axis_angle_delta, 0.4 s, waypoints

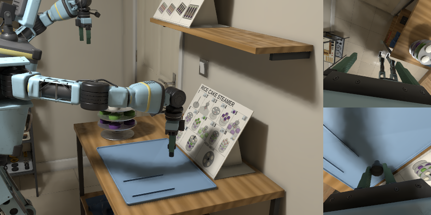R 556 -526 95, 0 0 -100, 61 80 0, 32. L 481 310 403, 0 0 -100, 0 -100 0, 110. Base. Camera -163 -1718 725, 46 83 -32, 88 -48 2

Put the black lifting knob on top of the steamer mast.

right position: -1.7 13.0 5.7; rotation: 0.00 0.01 1.00 21.4; gripper: 2.6
left position: 0.0 0.0 0.0
base: 0.0 0.0 0.0
